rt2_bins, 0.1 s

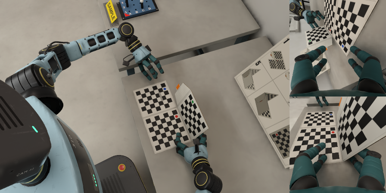R 463 -7 30, 23 80 -55, 97 -26 2, 58, tips 19 -37 131, 19 37 131, -19 36 131, -19 -37 131. L 471 293 61, 21 -84 -50, -12 48 -87, 57, tips 19 37 131, 19 -37 131, -19 -37 131, -19 36 131. Base. Camera 236 -164 938, 15 40 -91, 89 -44 -4

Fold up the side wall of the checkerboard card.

0 128 128 128 128 128 128 127 128 128 128 128 128 128 128 128 128 128 128 128 128 127 124 128 128 128 123 128 128 128 128 128 128 128 128 128 128 128 128 128 128 128
